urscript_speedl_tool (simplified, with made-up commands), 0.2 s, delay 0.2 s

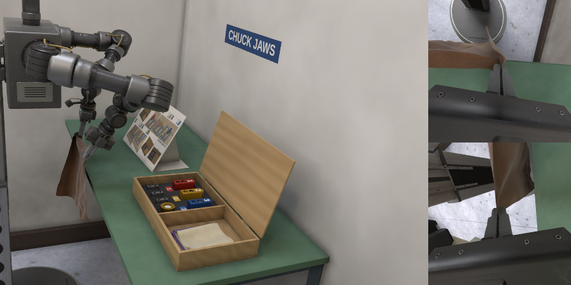R -429 733 1625, -52 85 -5, 79 50 36, 2. L -525 736 1885, -21 98 -2, -30 -4 95, 2. Base. Camera 880, 4 35 93, 99 -12 0

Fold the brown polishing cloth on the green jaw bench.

right: speedl(in_tool([-0.012, 0.052, 0.060, -0.18, 0.02, -0.04]), a=5)
right: rq_move(255)
left: speedl(in_tool([-0.028, 0.001, 0.071, 0.11, -0.15, -0.12]), a=5)
left: rq_move(255)
set_base([0.000, 0.000, 0.00])
